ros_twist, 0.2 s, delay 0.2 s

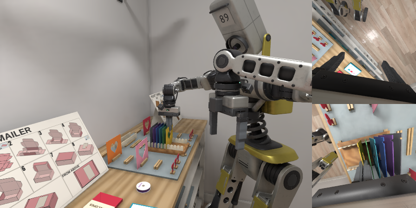R 310 -265 128, 0 0 -100, 81 -59 0, 1. L 319 240 252, 0 0 -100, 0 100 0, 110. Base. Camera 639 680 441, -26 -95 -17, -96 27 -2

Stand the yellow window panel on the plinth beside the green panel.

right_twist: {linear: {x: 0.000, y: 0.000, z: 0.000}, angular: {x: 0.00, y: 0.00, z: 0.00}}
right_gripper: {position: 0.015}
left_twist: {linear: {x: 0.000, y: 0.000, z: 0.000}, angular: {x: 0.00, y: 0.00, z: 0.00}}
left_gripper: {position: 0.110}
cmd_vel: {linear: {x: 0.000, y: 0.000}, angular: {z: 0.00}}
